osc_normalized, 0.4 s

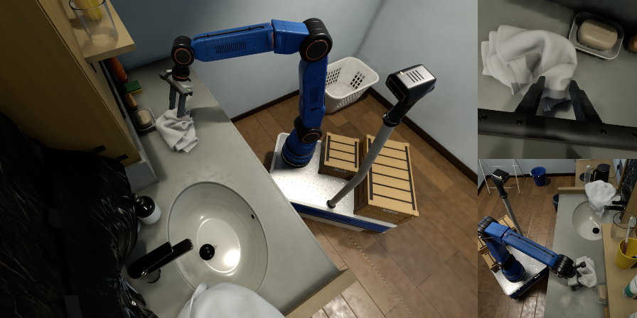R 912 238 882, 20 28 -94, 82 -57 0, 51. Camera 477 874 1691, 10 -50 -86, -97 -25 3

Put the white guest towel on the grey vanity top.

[-0.022, 0.019, 0.154, 0.000, 0.000, 0.000, 0.20]
